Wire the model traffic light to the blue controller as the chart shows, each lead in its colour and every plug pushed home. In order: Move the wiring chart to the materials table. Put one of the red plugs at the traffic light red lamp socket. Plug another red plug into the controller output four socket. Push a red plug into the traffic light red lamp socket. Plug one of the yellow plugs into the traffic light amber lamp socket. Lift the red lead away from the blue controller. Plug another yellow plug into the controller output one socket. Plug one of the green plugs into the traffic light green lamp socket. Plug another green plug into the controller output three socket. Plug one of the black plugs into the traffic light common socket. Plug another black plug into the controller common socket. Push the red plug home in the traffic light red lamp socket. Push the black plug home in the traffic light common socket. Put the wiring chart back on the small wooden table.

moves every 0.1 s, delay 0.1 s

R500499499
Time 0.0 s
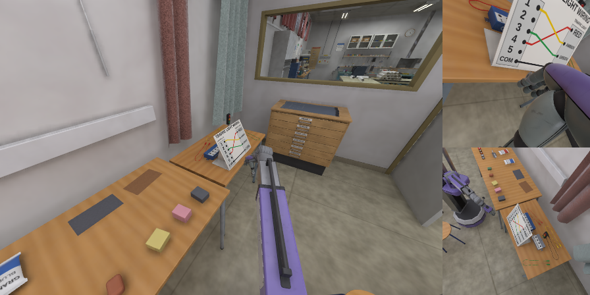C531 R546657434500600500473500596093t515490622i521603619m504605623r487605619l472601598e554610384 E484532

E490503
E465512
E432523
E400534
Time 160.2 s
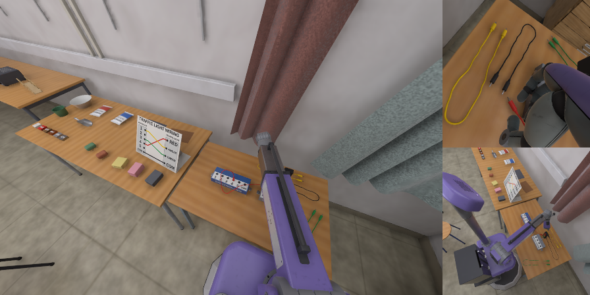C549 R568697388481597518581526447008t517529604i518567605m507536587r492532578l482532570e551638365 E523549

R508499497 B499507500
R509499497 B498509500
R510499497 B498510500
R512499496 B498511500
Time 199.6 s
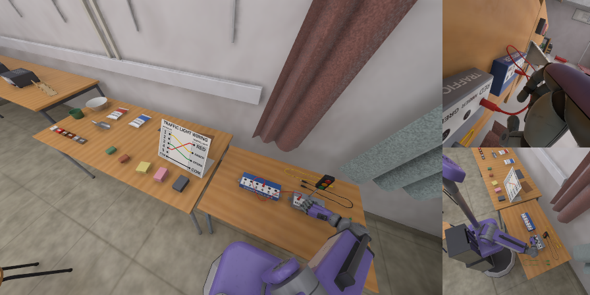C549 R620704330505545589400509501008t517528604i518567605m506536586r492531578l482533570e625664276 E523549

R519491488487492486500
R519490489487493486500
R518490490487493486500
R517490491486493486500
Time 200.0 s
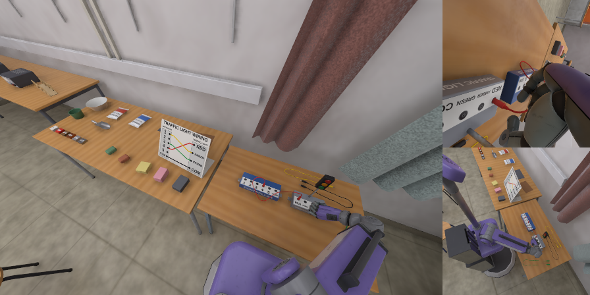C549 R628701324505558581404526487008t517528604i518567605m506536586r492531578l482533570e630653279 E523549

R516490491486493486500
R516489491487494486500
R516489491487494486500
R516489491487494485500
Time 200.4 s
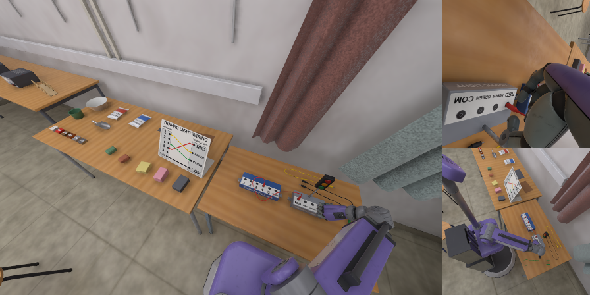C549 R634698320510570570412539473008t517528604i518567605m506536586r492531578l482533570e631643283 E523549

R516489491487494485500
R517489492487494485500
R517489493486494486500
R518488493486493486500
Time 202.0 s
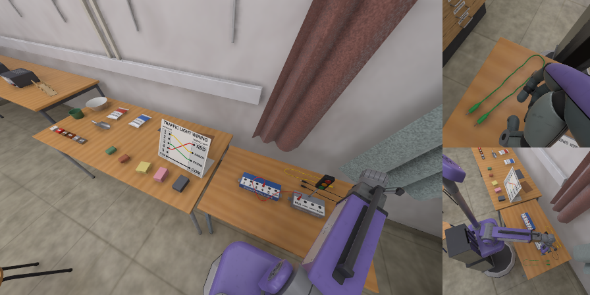C549 R669682310550584521467541415008t517528604i518567605m506536586r492531578l482533570e631627309 E523549

R509496500
hold
hold
hold
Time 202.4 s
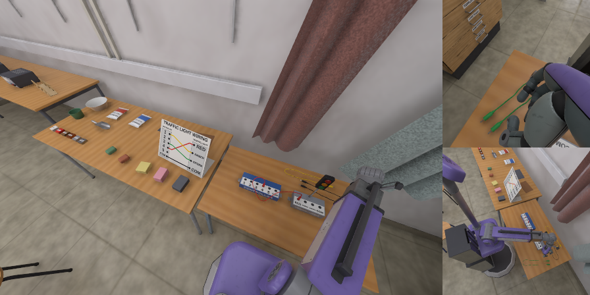C549 R672678306555582515472535411008t517528604i518567605m506536586r492531578l482533570e630627308 E523549

B503501500
B511503500
B522506500
B533510500
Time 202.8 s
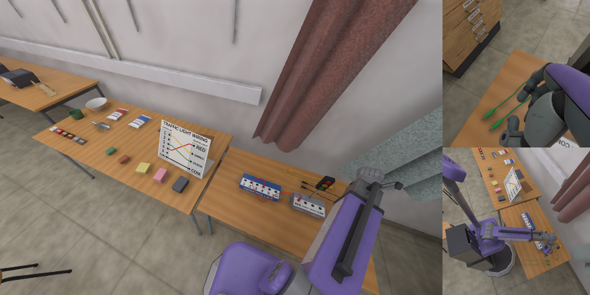C549 R672678308555582516472535411008t517528604i518567605m506536586r492531578l482533570e630627309 E523549

B543513500
B551515500
B556517500
B559518500
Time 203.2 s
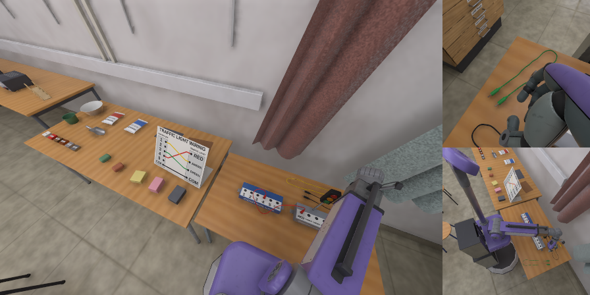C548 R673679314555582516473535410008t517528604i518567605m506536586r492531578l482533570e631628313 E523549

B559517500
B558517500
B553516500
B545513500
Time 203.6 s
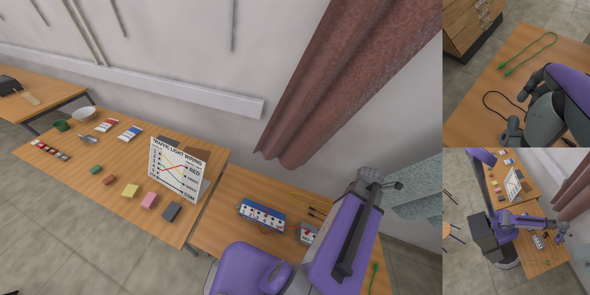C548 R674679312555582515473535410008t517528604i518567605m506536586r492531578l482533570e632628310 E523549

B536510500
R500499497500500500500 B527508500
B515505500
hold
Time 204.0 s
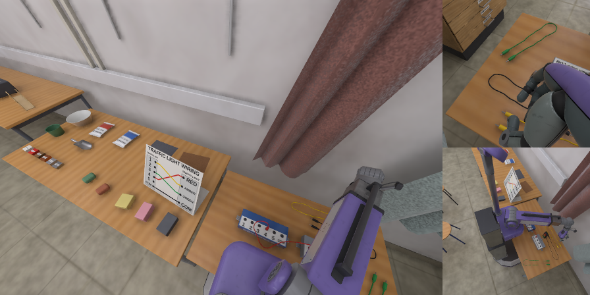C549 R672680315555582516474535410008t517528604i518567605m506536586r492531578l482533570e630629315 E523549

hold
hold
hold
hold
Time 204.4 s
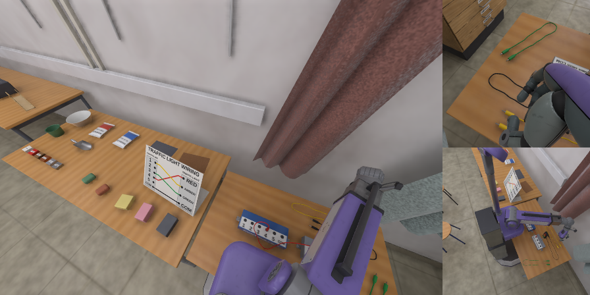C549 R673681309555582516473535410008t517528604i518567605m506536586r492531578l482533570e632630310 E523549

hold
hold
R500507501498500501500
R501517503496500502500
R502529507494501503500
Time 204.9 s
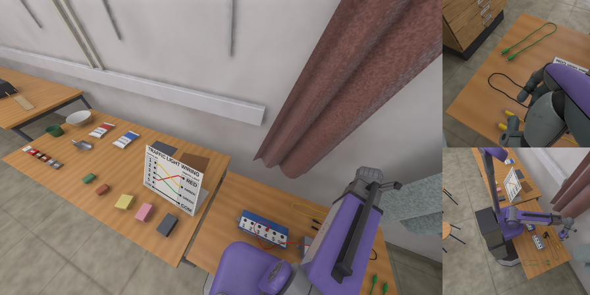C549 R673683309554583514473533410008t517528604i518567605m506536586r492531578l482533570e632630311 E523549

R503537508492501503500
R503541509491501504500
R503541508491500504500
R503541508492500504500
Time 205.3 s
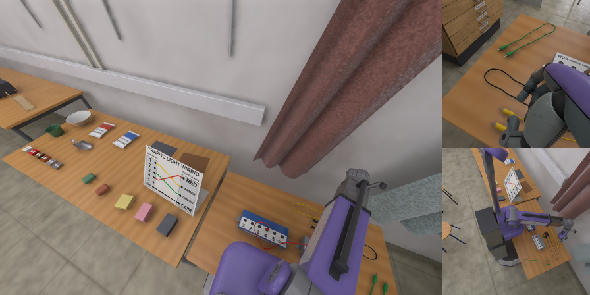C549 R674697312551586505471522407008t517528604i518567605m506536586r492531578l482533570e636643318 E523549

R503542507492501504500
R504543505492501504500
R506542502492501504500
R509541498493501505500
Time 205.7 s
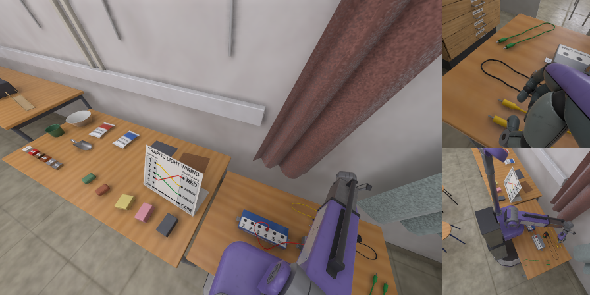C549 R676714314546588494469510405008t517528604i518567605m506536586r492531578l482533570e640659326 E523549

R511539495494501505500
R511531493496501504500
R509523493498501503500
R505511495
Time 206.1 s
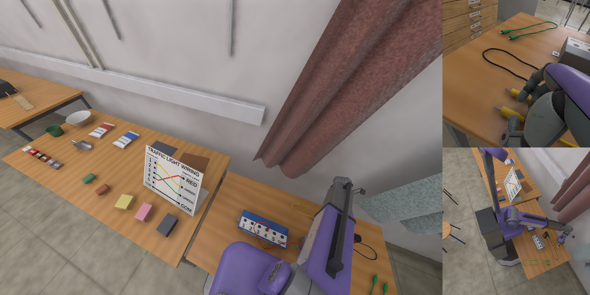C549 R680728312541590487468501405008t517528604i518567605m506536586r492531578l482533570e647674330 E523549

R502504498500500501500
hold
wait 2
R499500499
R499502499500501502500
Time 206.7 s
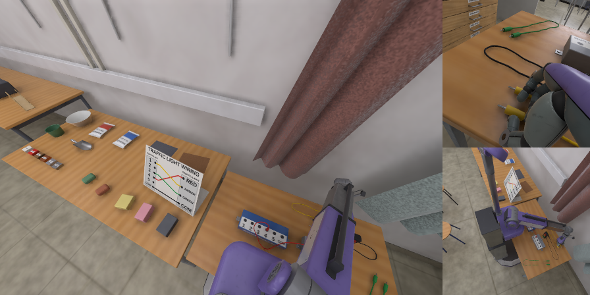C549 R680730311540591486467500405008t517528604i518567605m506536586r492531578l482533570e649677329 E523549

R499504500
R499504500
R499504500501500501500
hold
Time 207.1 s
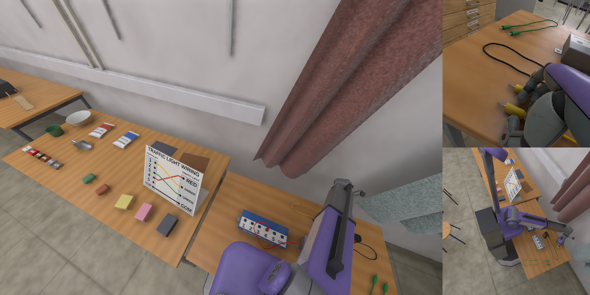C549 R680732311538591486467499406008t517528604i518567605m506536586r492531578l482533570e650678330 E523549

R500502499
R500502499
hold
hold
